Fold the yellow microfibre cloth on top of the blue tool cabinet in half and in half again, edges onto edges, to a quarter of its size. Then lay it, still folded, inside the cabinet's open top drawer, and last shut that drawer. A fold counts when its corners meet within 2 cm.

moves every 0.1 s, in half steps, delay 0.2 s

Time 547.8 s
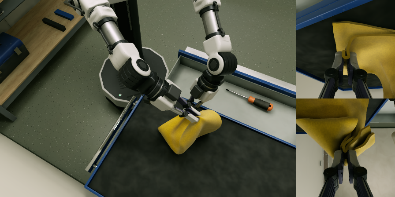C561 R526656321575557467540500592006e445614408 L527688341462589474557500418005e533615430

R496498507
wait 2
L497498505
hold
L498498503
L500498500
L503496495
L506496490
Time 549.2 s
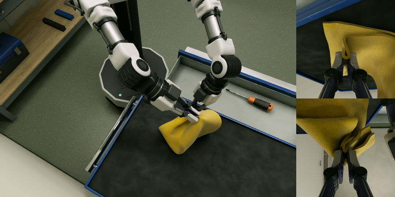C561 R526656321575557467540500592006e445614408 L530689339462589474557501418005e534623429

L508510518
L506510517
L503508515
L499506511
hold
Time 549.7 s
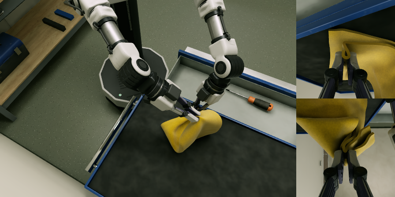C561 R526656321575557467540500592006e445614408 L533691341462589474557500418005e536621430

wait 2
L499498506
L499496506
R494498506 L497486505499500502500
R494498503498500499500 L496476502498502503500
R491498499499500497500 L495466501494502506500
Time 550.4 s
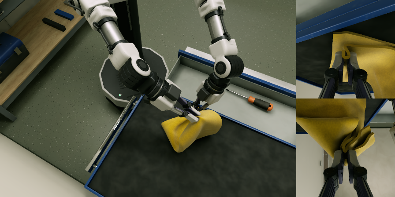C561 R526656321575557467540500592006e445614408 L533692341462589474557500418005e536621430

R491498499499500497500 L496460500493502508500
R491498499499500497500 L496458500493502508500
R492496502498500496500 L495458501496502507500
R490498501 L491458499495500509500
R490498501498500496500 L488458500494500510500
